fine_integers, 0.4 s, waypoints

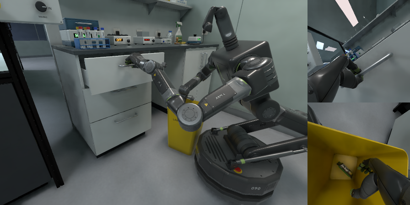R 329 -294 347, -46 -34 -82, 71 42 -57, 64, tips 15 7 124, 21 87 126, 4 87 126, -13 87 122, -28 89 109. L 719 -73 795, 58 -62 -53, -37 38 -85, 0, tips 15 -39 124, 21 -50 125, 5 -48 122, -13 -48 122, -28 -55 109. Camera 545 807 950, 4 -91 -42, -100 -5 1
32915,-29445,34730,-13505,-24317,7935,6443,1510,722,12440,2126,8666,12551,389,8664,12568,-1251,8687,12168,-2765,8855,10936,71946,-7286,79498,-9275,22969,-12784,0,1499,-3882,12395,2134,-4969,12541,464,-4802,12180,-1312,-4773,12181,-2840,-5476,10889

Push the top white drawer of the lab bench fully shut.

33944,-29029,44671,-13481,-24221,7987,6402,1515,667,12436,2129,8650,12551,394,8673,12566,-1243,8637,12168,-2754,8854,10935,78479,-13848,79622,-9340,22906,-12802,0,2026,-7982,9998,1820,-2677,11370,491,-4340,11958,-1109,-4166,11911,-2807,-5277,10832
